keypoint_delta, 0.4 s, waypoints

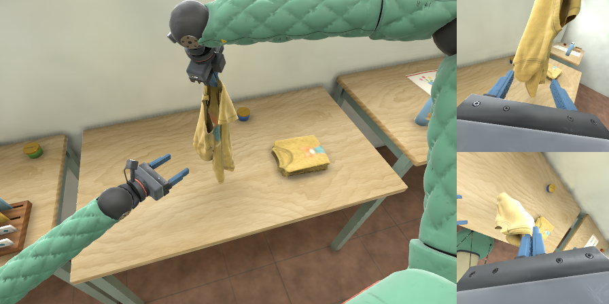R -39 433 619, 17 91 39, 36 -42 83, 3. L -164 659 500, 65 16 74, 75 0 -66, 75. Base. Camera 1725, 0 77 64, 100 0 0

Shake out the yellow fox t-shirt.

R469501529517498497519502487 L521494495475495540455497512 B500500500
